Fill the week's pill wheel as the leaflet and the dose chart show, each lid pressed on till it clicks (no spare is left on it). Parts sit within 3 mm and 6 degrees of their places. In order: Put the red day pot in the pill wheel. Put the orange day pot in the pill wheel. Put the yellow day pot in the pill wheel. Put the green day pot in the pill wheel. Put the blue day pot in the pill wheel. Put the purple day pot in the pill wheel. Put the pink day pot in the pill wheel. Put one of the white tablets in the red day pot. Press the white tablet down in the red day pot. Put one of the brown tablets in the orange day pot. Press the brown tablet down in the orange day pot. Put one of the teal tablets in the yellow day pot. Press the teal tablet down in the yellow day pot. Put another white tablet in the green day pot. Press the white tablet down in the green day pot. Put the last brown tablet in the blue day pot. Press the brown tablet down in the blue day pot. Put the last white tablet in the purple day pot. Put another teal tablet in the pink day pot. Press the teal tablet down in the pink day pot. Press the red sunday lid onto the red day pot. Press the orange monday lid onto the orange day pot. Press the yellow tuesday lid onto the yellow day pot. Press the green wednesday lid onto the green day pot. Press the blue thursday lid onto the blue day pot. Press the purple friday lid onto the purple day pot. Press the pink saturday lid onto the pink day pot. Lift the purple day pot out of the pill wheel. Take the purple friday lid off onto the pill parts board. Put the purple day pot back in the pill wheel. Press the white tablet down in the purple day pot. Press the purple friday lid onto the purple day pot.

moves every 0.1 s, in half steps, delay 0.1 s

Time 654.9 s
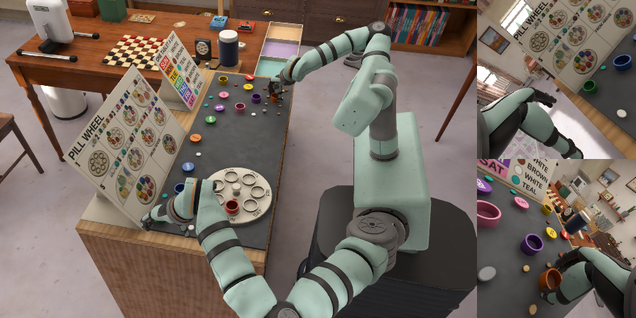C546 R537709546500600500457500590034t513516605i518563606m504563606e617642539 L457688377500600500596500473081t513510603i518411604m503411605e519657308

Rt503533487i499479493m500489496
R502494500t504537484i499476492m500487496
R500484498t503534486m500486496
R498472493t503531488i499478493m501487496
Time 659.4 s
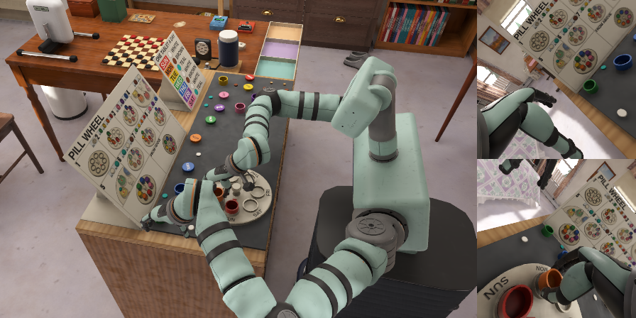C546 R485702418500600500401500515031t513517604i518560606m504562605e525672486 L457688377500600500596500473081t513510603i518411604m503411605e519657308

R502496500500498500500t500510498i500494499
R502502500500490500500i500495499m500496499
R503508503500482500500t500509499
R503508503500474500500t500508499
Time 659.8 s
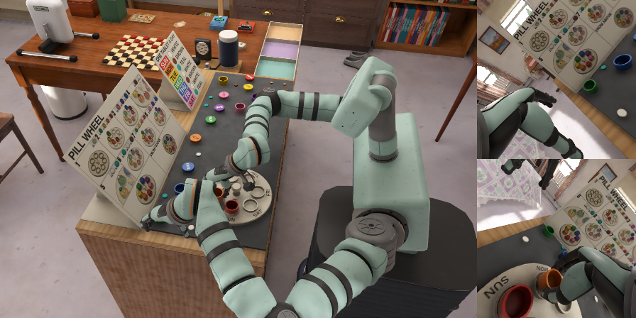C546 R485703418500600500401500510032t512517605i518561606m504562605e526674487 L457688377500600500596500473081t513510603i518411604m503411605e519657308

R503506503500466500500i500496499
R504504501500462500500
R504500501500462500500t500506499i500497499m500497499e511542515
R503502503500466500500t500502500i500499500m500499500
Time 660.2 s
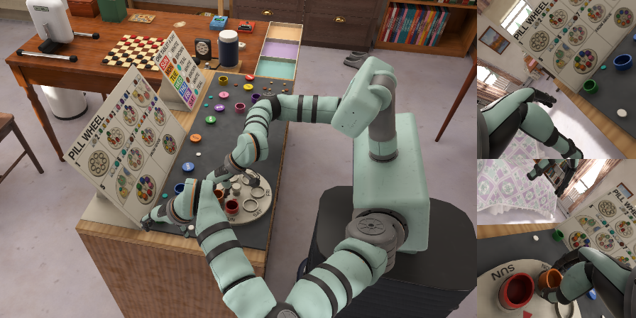C546 R485705418500600500401500488032t512517605i518561606m504562605e527680490 L457688377500600500596500473081t513510603i518411604m503411605e519657308

R503504503500470500500t500499500i499500500m500501500
R504504501500482500500t500498500i500501500m500501500
R504502501t500498500i500502500m500502500
Rt500497500i500503500m500503500
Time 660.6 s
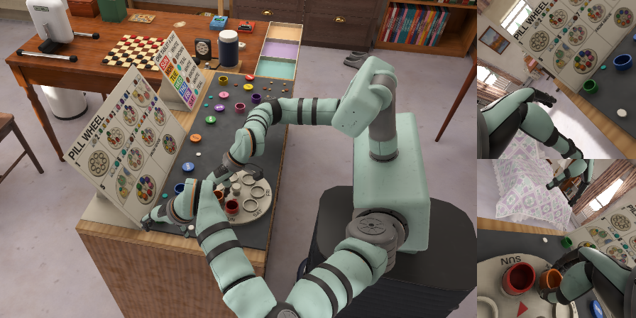C546 R485706418500600501406500467035t512516605i518562606m504563606e529686493 L457688377500600500596500473081t513510603i518411604m503411605e519657308

Rt500495500i500506500m500505500
hold
Rm500502500
hold
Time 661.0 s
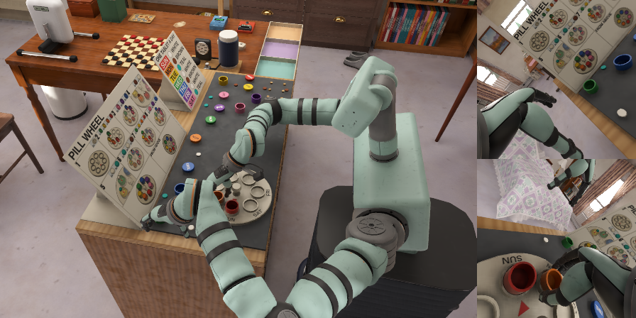C546 R485706418500600500406500467043t512512605i518567606m503568606e529686493 L457688377500600500596500473081t513510603i518411604m503411605e519657308

R501486502
R502476507
R503470519500504500500
R502468535498508500500
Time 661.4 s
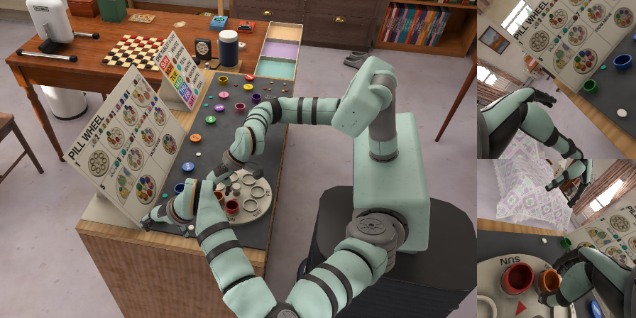C546 R485703419500600500405500468046t512510605i518568606m503568606e529683494 L457688377500600500596500473081t513510603i518411604m503411605e519657308

R501472554500510500500
R501476570500514500500
R503480587500518500500
R502486599500520500500e533498566
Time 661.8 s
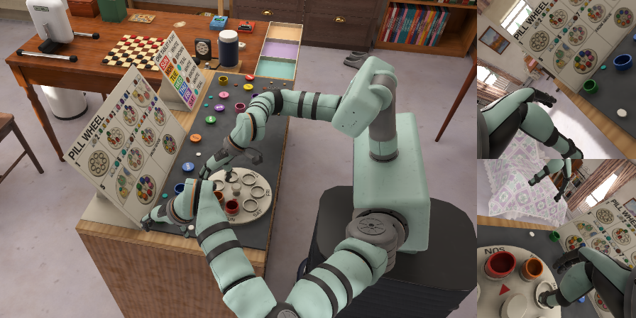C546 R485698432500600500403500476046t512510605i518568606m503568606e533679505 L457688377500600500596500473081t513510603i518411604m503411605e519657308

R502492608500522500500e541504568
R501496612500524498500e545502567
R501496612500524498500e549500561
R502498610502522500500
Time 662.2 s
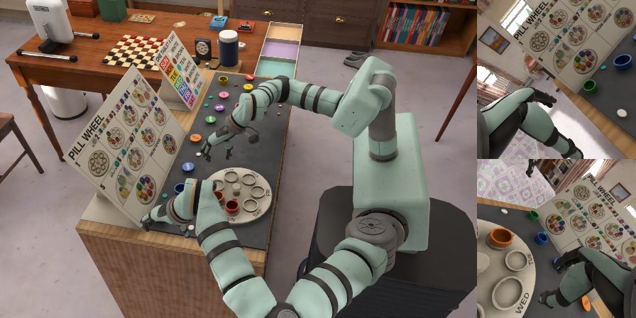C546 R485697452500600499400500491046t512510605i518568606m503568606e540679517 L457688377500600500596500473081t513510603i518411604m503411605e519657308

R502498610502522500500
R502498610500522498500
R500498609500524498500
R500498609502524500500e549502535
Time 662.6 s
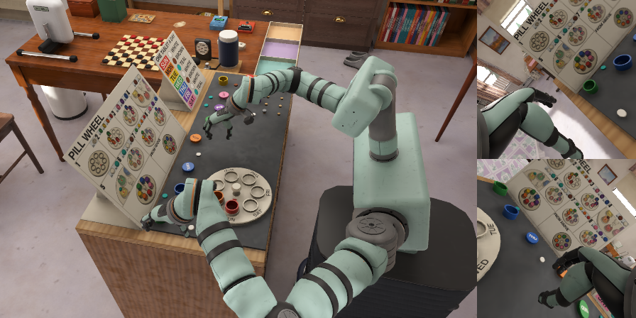C546 R485697477500600499400500508046t512510605i518568606m503568606e552679530 L457688377500600500596500473081t513510603i518411604m503411605e519657308

R502496610502522500500e550504533
R502496610502522500500e545500527
R502498610502524500500e540500522
R502498608500524500500
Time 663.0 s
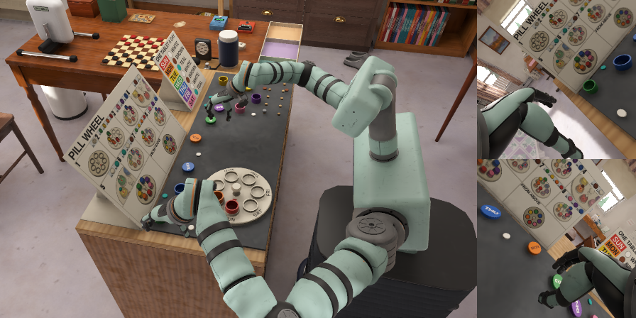C546 R484697501500600500403500525046t512510605i518568606m503568606e563678538 L457688377500600500596500473081t513510603i518411604m503411605e519657308

R502498608500522500500
R502496608502522500500
R500496607502522500500
R500498607502524500500
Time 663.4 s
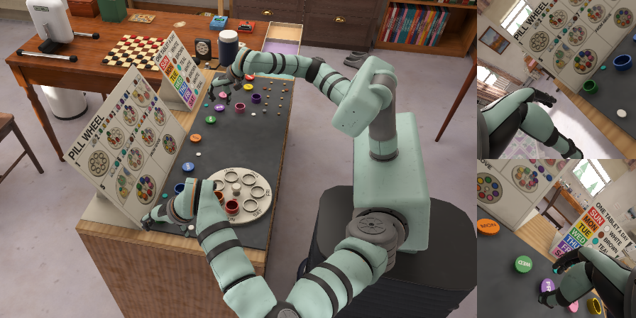C546 R484697525500600499409500541046t512510605i518568606m503568606e572677542 L457688377500600500596500473081t513510603i518411604m503411605e519657308

R502498608502524500500
R502498608502522500500
R501502605502522500500
R500506599502522500500
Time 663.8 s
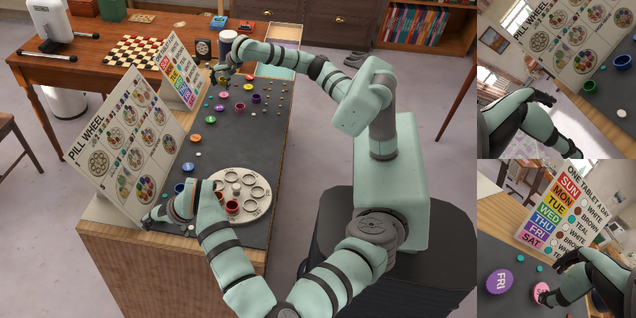C546 R484697550500600499417501556046t512510605i518568606m503568606e574676543 L457688377500600500596500473081t513510603i518411604m503411605e519657308

R502512585502518500500
R501516570502514500500
R500516551502512500500
R500514533502508500500
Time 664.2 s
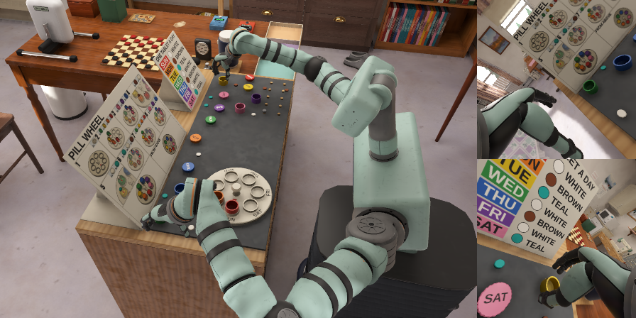C546 R484700569500600499426501567046t512510605i518568606m503568606e572676542 L457688377500600500596500473081t513510603i518411604m503411605e519657308

R502510517502504500500
R501504504502502500500
hold
hold
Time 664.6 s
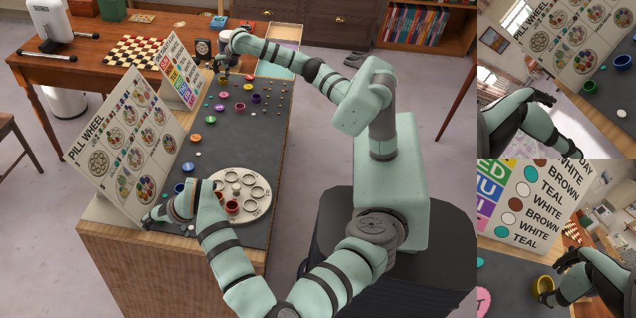C546 R484703575500600499429501570046t512510605i518568606m503568606e571677541 L457688377500600500596500473081t513510603i518411604m503411605e519657308

hold
hold
R501498496
R501498494
hold
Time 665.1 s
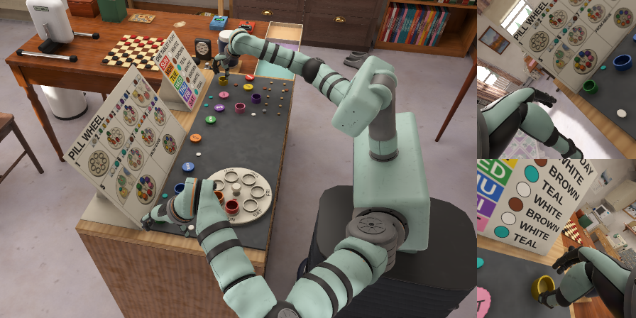C546 R483703575500600500429500570046t512510605i518568606m503568606e571678541 L457688377500600500596500473081t513510603i518411604m503411605e519657308

hold
R507498498
R511502499
R508512500
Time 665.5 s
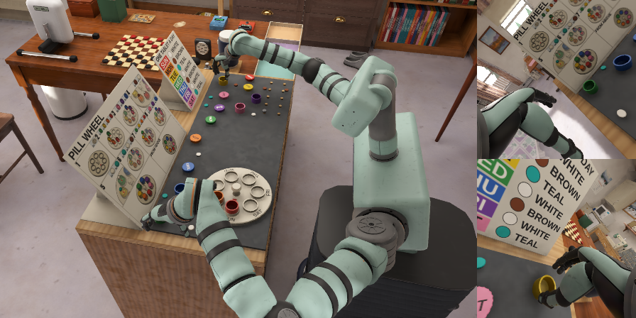C546 R484704574500600500429500570046t512510605i518568606m503568606e571678541 L457688377500600500596500473081t513510603i518411604m503411605e519657308

R504522499t500504500i500497500m500497500
R502522499t500506500i500495500m500494500
R502514499
Rt500505500i500495500m500494500
